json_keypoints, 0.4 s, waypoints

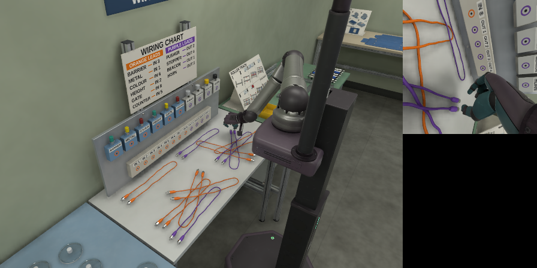R 490 -278 57, 21 -53 -82, 96 27 8, 17, tips 15 24 125, 16 68 126, 6 44 75, -10 40 67, -21 39 60. Base. Camera -253 1022 1055, 49 -66 -58, -80 -59 0
{"arm": {"points": [464.5, -213.9, 155.8, 472.6, -282.6, 56.0, 507.9, -272.8, 58.9], "thumb": [15.4, 24.3, 124.7], "index": [15.5, 68.4, 125.7], "middle": [6.1, 43.7, 74.6], "ring": [-10.0, 40.0, 66.5], "little": [-21.5, 39.2, 59.5]}, "base": [0.0, 0.0, 0.000]}

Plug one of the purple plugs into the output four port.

{"arm": {"points": [473.1, -221.5, 114.8, 481.5, -290.8, 15.5, 517.0, -280.9, 18.4], "thumb": [15.2, 24.4, 124.4], "index": [15.4, 68.6, 125.7], "middle": [6.0, 43.9, 74.0], "ring": [-9.6, 40.1, 66.4], "little": [-20.9, 38.9, 59.9]}, "base": [-0.2, -0.1, 0.000]}
